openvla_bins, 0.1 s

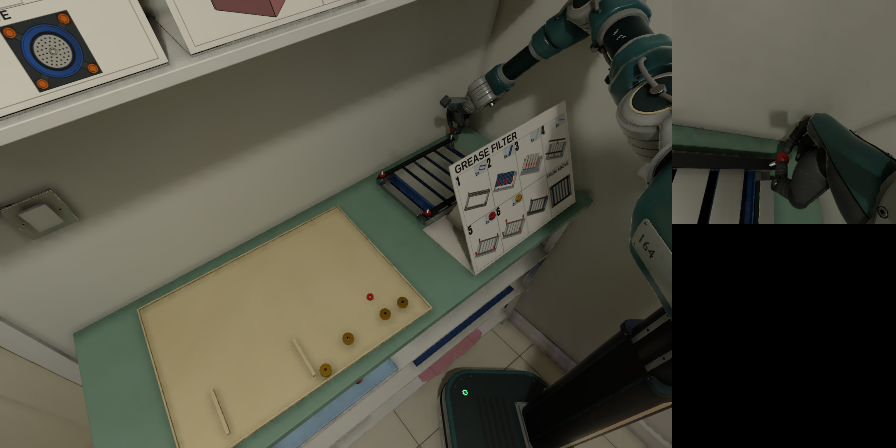R 393 -316 1192, 7 65 76, -15 -75 65, 5, tips 18 32 107, 18 59 108, 6 45 65, -10 42 58, -22 41 52. Base. Camera 1649, -7 -65 -76

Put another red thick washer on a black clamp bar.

128 128 129 128 128 128 0 128 128 128 128 128 128 128 128 128 128 128 128 128 128 128 128 128 128
